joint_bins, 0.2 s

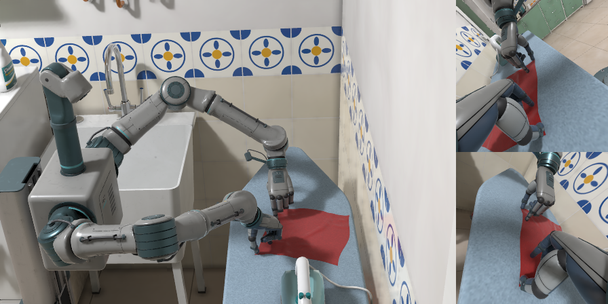R joints 112 26 62 98 82 42 -166, 545 51 895, -2 -1 -100, 66 75 -2, 22, tips 15 19 122, 15 76 123, 6 36 87, -9 31 78, -18 32 70. L joints 128 34 21 78 16 -65 -76, 578 220 894, -1 3 -100, -13 99 3, 19, tips 15 -21 122, 15 -74 123, 7 -36 87, -9 -31 79, -18 -32 71. Torso joints 757. Camera 621 -1488 2081, -9 87 -49, 100 7 -6

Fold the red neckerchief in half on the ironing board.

126 127 127 127 127 127 129 61 128 128 128 128 128 128 128 128 128 128 128 128 128 128 128 126 128 129 127 128 128 127 51 128 128 128 128 128 128 128 128 128 128 128 128 128 128 128 128
